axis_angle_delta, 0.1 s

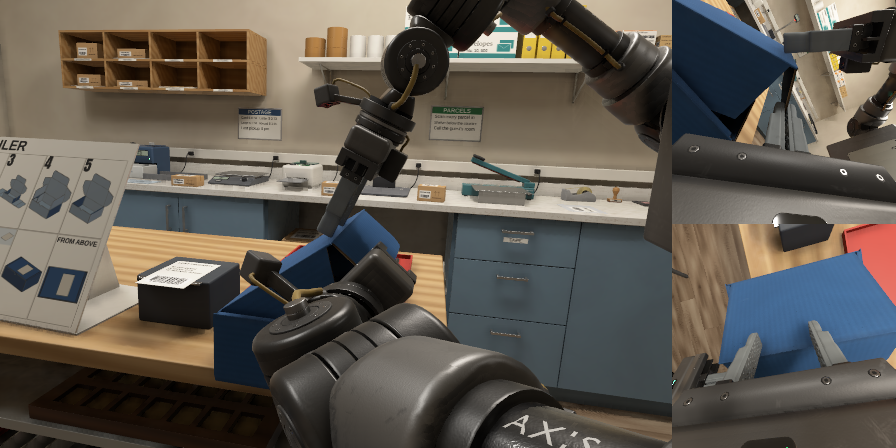R 562 12 187, 41 0 -91, 0 -100 0, 60. L 505 94 144, -1 -100 -1, -65 0 76, 2. Base. Camera 446 566 298, 20 -96 -20, -98 -21 4

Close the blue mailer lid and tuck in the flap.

right position: -0.1 0.0 -0.1; rotation: -0.35 0.88 0.31 0.2
left position: 0.6 0.0 -0.4; rotation: -0.04 -1.00 0.03 8.7; gripper: 0.0
base: 0.0 0.0 0.0
